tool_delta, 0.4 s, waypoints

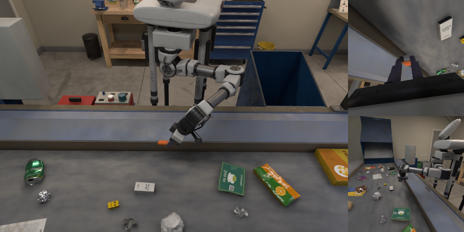R -6 757 670, -44 88 18, -37 0 -93, 23. Base. Camera 1756, 1 67 75, 100 -1 0

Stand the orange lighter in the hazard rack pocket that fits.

R397477501483529457477 B500500500
